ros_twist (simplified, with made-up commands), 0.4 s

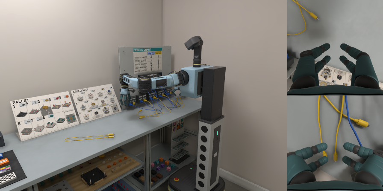R 526 -370 48, -3 3 -100, 70 71 0, 32, tips 19 -23 110, 19 25 110, -19 25 110, -19 -25 110. L 436 453 161, 1 0 -100, -42 91 0, 24, tips 18 20 131, 19 -20 131, -19 -20 131, -19 20 131. Base. Camera -815 1367 626, 72 -65 -25, -67 -74 -2

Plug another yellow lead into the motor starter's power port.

right_twist: {linear: {x: -0.001, y: 0.000, z: -0.015}, angular: {x: 0.00, y: 0.00, z: -0.03}}
right_gripper: {position: 0.025}
right_thumb: {thumb_x: 0.000, thumb_y: 0.002, thumb_z: -0.001}
right_index: {index_x: 0.000, index_y: 0.001, index_z: 0.002}
right_middle: {middle_x: 0.000, middle_y: 0.001, middle_z: 0.001}
right_ring: {ring_x: 0.000, ring_y: 0.000, ring_z: 0.001}
left_twist: {linear: {x: 0.000, y: 0.000, z: 0.000}, angular: {x: 0.00, y: 0.00, z: 0.00}}
left_gripper: {position: 0.025}
left_thumb: {thumb_x: 0.000, thumb_y: 0.000, thumb_z: 0.000}
left_index: {index_x: 0.000, index_y: 0.000, index_z: 0.000}
left_middle: {middle_x: 0.000, middle_y: 0.000, middle_z: 0.000}
left_ring: {ring_x: 0.000, ring_y: 0.000, ring_z: 0.000}
cmd_vel: {linear: {x: 0.000, y: 0.000}, angular: {z: 0.000}}
